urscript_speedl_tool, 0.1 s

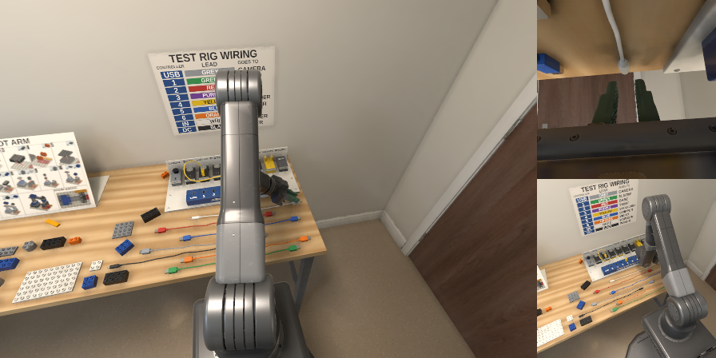R 107 717 632, 77 62 15, -19 0 98, 20. Base. Head -12 44. Camera 755, 0 70 72, 100 0 0

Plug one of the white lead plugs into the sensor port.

speedl(in_tool([0.039, 0.001, 0.028, 0.00, 0.00, 0.00]), a=5)
rq_move(209)
set_base([0.000, 0.000, 0.00])
set_head([0.00, 0.00])
